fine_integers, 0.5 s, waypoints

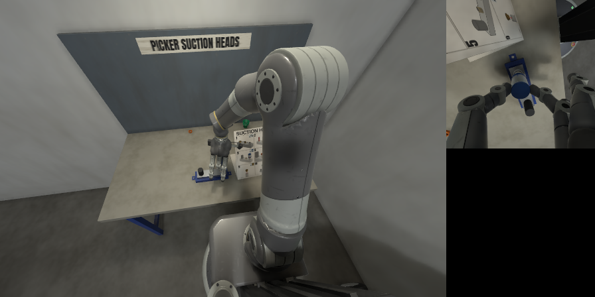R 457 105 141, -8 3 -100, -95 31 9, 32, tips 0 -29 176, 30 100 175, 0 26 178, -30 98 175. Base. Head -7 52. Camera 15 148 818, 62 -8 -78, -12 -99 0
45686,10470,14085,18048,-25029,-1083,3195,0,-2925,17572,3034,9957,17480,0,2599,17756,-3034,9845,17536,0,0,0,-1213,8992

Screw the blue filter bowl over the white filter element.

45759,10471,11234,18048,-25038,-1079,1746,0,-1885,17296,3034,9933,17493,0,1188,17317,-3034,9836,17542,1,2,10,-1208,8993
